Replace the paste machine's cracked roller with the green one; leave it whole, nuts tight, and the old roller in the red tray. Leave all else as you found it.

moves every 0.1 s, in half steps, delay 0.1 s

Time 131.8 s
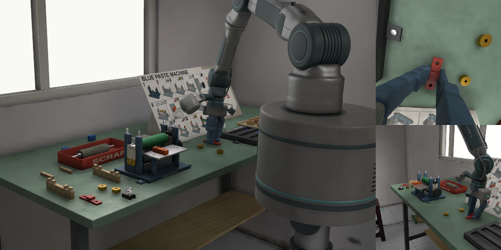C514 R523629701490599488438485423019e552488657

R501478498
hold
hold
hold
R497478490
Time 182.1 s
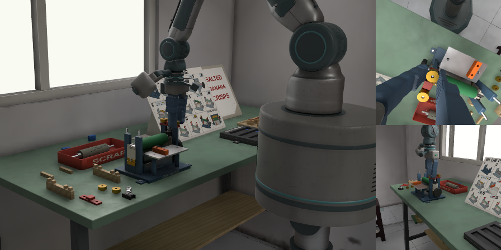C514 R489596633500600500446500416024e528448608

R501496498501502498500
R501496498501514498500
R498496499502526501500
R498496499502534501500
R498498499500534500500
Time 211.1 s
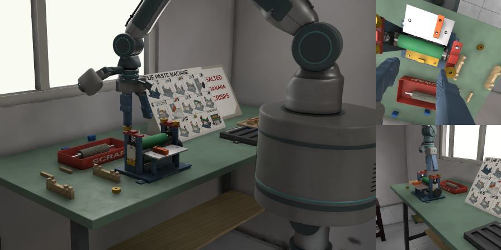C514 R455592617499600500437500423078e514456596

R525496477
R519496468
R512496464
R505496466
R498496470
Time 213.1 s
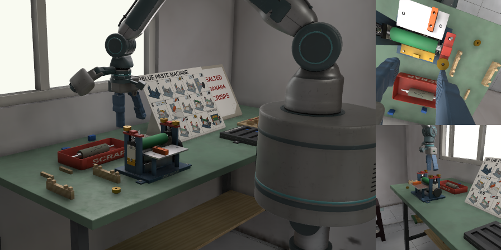C514 R449592616500600500437500423078e512459595

R534496501
R536498493
R534498488
R529498484
R525498477
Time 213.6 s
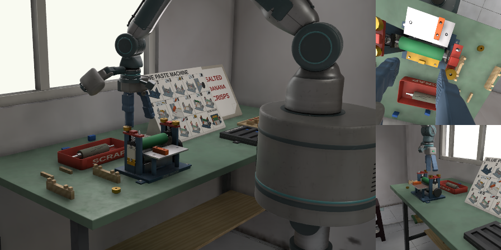C514 R456592617499600500436500423078e515455596

R520498471
R513498467
R505498468
R498498470
R487498470
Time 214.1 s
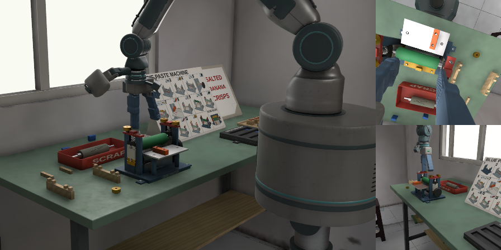C514 R461592611500600500436500423078e516453592

R477498473
R474498485499498502467
R471498499
R471498511
R472498520
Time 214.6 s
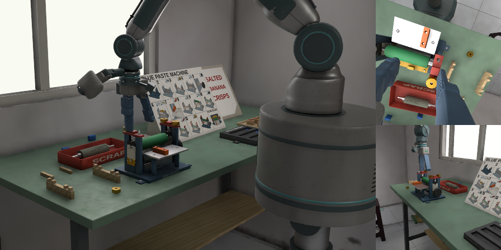C514 R456592605500600500437500422076e514454590

R475498525
R471500530
R480502516
R503504486
R516502465
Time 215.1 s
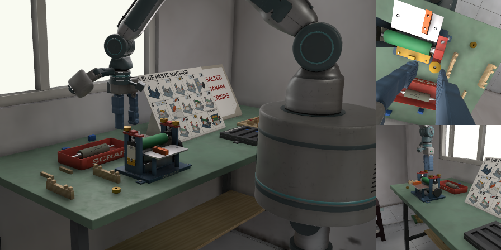C514 R448593611500600500437500422045e511459593

hold
R504498493
hold
hold
R532498494
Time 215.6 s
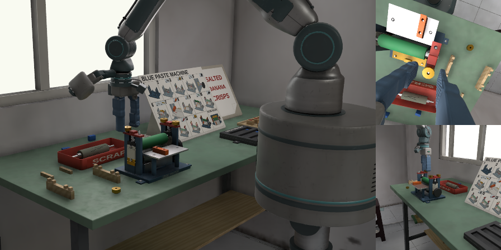C514 R450593607500600500437500422045e511458590

R551498492
R527496509500502500500
R483496530
R457498545
R459498541
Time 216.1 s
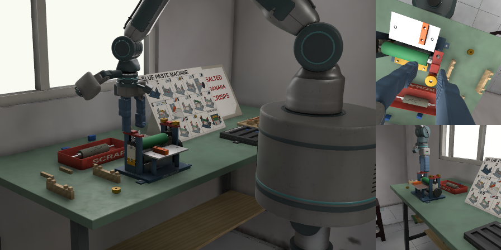C514 R453593607499600500437499422045e513456591

R482498502
R512496464
R543496455
R555496481
R527498513
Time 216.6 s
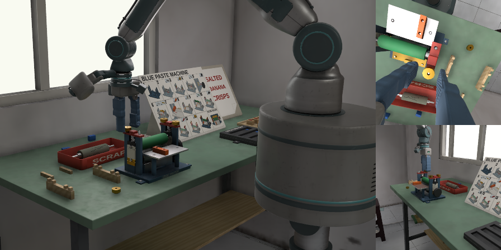C514 R452593606500600500436500423045e512457590

R484498535
R457498545501500498500
R459498541
R482498502
R512496464
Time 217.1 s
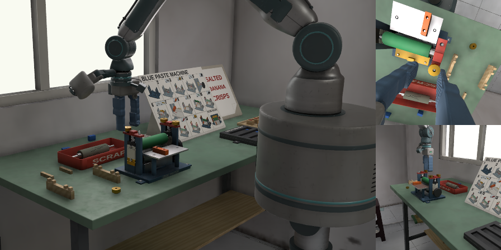C514 R449594611500600499437499422045e511459593

R543496455
R553496480
R527498513
R484498535
R457498545
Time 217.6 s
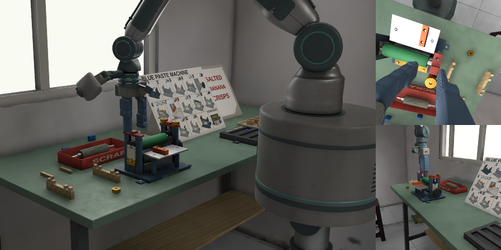C514 R456593606500600500437500422045e513455590

R457498540
R482498502
R512496464
R543496455
R555496481
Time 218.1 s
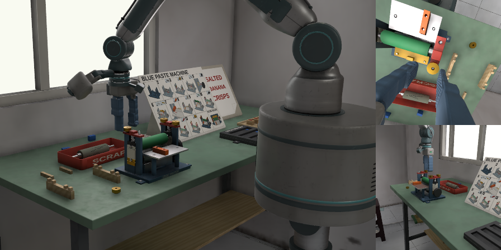C514 R449594608501600500437500423045e511459591

R527498513
R484498535
R455498544
R457498540
R482498504
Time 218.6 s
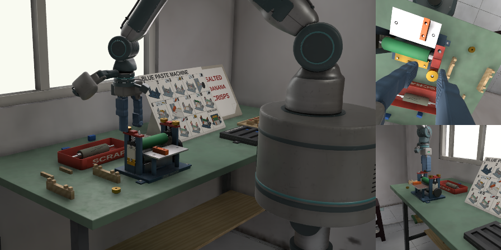C514 R451593609500600499437500422045e511458592

R508498471
R541498459
R554494478
R526496511
R485498533
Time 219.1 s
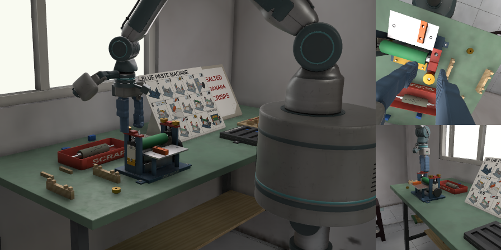C514 R455594605500600500437500423045e513456590

R455500544
R450498548501498503493
R485502514500488500500
R517502482500478500500
R525502475502482501500
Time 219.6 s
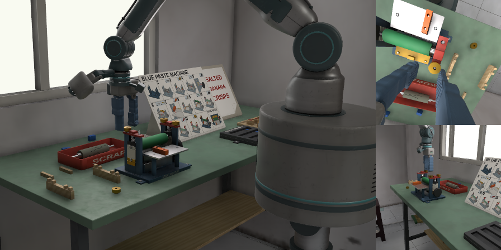C514 R448594611500600499440500420038e511460593

hold
R503496497500498500500
hold
R502498501
hold
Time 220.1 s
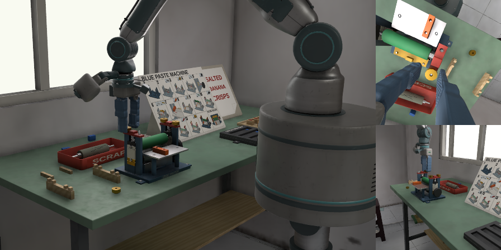C514 R451594607500600500447500415038e511458591

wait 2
R503502503
R504508506500500500495
hold
R503500503
R504496501
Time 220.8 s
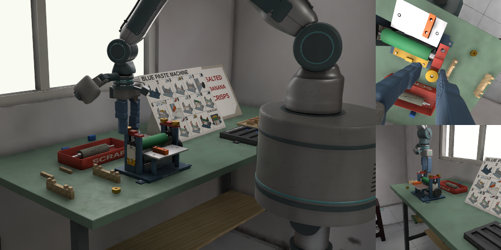C514 R452596608501600500447500415033e511459591

R504496501499500502482
hold
hold
hold
R503496499502502501491
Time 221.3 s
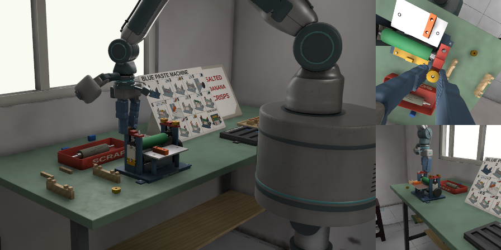C514 R452596608500600499447499415023e511459592

R501496498502514501500
R500496500501526498500
R500496500500534500500
R499498502500536500500
R500498500500524500500
